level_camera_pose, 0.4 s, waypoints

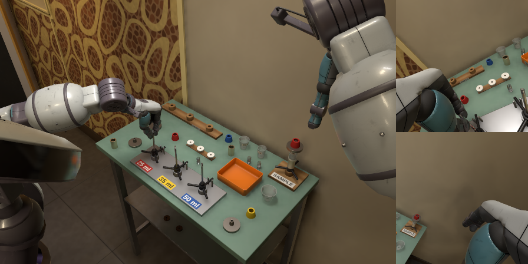R 260 389 550, 0 100 0, 75 0 66, 119, tips 21 -13 152, 30 130 154, 6 130 155. L -182 796 973, 3 100 1, -59 3 -81, 0, tips 21 -45 153, 25 -67 156, 9 -55 80. Base. Camera 934, -1 63 77, 100 2 0
R565597388500600500575500566119t500500500i500500500m500500500 L454699493503600501441503419000t500500500i500500500m500500500 B500500500

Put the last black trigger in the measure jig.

L454699493503600501441503419101t501555500i508439498m499436576
